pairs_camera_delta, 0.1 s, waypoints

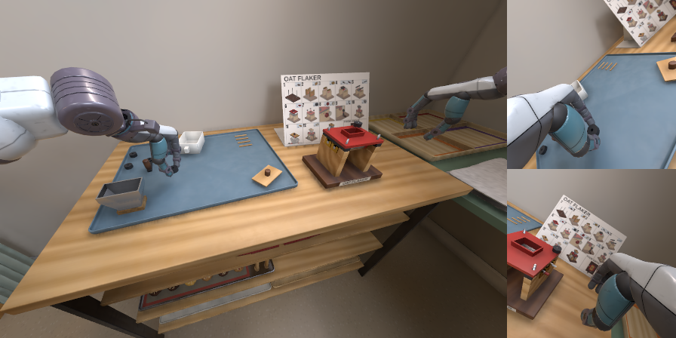R 530 -128 537, -6 71 70, -22 -69 69, 45, tips 22 25 153, 29 90 155, 6 91 154. L -247 -9 515, 0 78 63, -11 62 -78, 10, tips 21 -35 153, 24 -76 155, 9 -55 79. Camera 401, 0 -78 -62

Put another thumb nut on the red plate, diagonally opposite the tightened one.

R: position x=+0 y=+0 z=+0 grip=-1 thumb thumb_x=+0 thumb_y=-1 thumb_z=+0 | L: position x=+20 y=-23 z=-19 rotation rx=-0.2 ry=+3.3 rz=+2.7 grip=-10 thumb thumb_x=+1 thumb_y=-9 thumb_z=-2 index index_x=+1 index_y=+9 index_z=-3 middle middle_x=+0 middle_y=+1 middle_z=+0
